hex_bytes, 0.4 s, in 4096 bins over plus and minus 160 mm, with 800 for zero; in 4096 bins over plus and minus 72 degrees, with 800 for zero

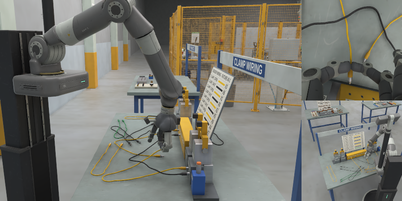R 53 494 1179, -11 99 5, -27 -7 96, 0, tips 0 -14 158, 30 104 173, 0 7 160, -30 94 176. Base. Camera 1409, 0 22 97, 100 0 0

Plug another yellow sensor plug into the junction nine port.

6168C68C285876A945FFF8008008008007C8817800800800800800800800800800
